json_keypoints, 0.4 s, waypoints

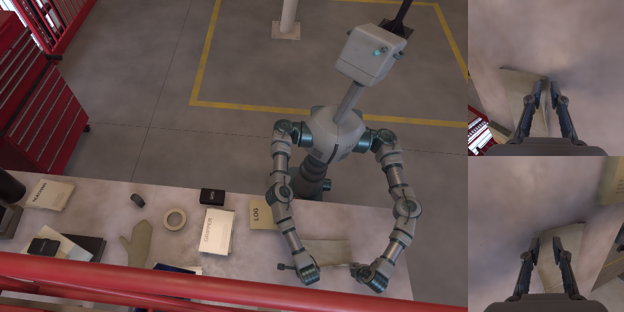R 604 -118 351, -40 -4 -92, -91 -8 40, 25. L 594 133 341, -40 -3 -92, 91 7 -40, 18. Base. Camera 940 -355 1727, -53 -7 -84, -12 99 -1
{"right": {"points": [651.6, -113.7, 460.7, 624.6, -116.2, 341.7, 583.6, -119.8, 359.5]}, "left": {"points": [641.8, 136.6, 451.0, 610.8, 134.1, 333.6, 576.5, 131.3, 348.7]}, "base": [0.0, 0.0, 0.000]}

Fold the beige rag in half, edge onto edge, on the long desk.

{"right": {"points": [635.6, -115.7, 510.9, 622.5, -117.2, 389.0, 574.9, -120.2, 404.5]}, "left": {"points": [627.5, 134.9, 503.4, 612.1, 133.9, 382.2, 568.9, 131.3, 396.3]}, "base": [0.1, -0.1, 0.000]}
